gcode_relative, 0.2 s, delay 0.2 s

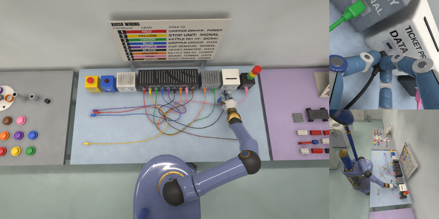R 609 -364 55, 89 -1 -45, 19 -90 40, 5, tips 0 -14 144, 2 1 139, -12 10 146. Base. Camera 189 39 1264, 26 0 -97, -3 -100 0

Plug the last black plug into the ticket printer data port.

G91 G1 X5.1 Y-1.2 Z0.9 A-0.5 B-1.0 C0.0 S0.0
M100 (thumb) 0.0 -0.1 -1.0
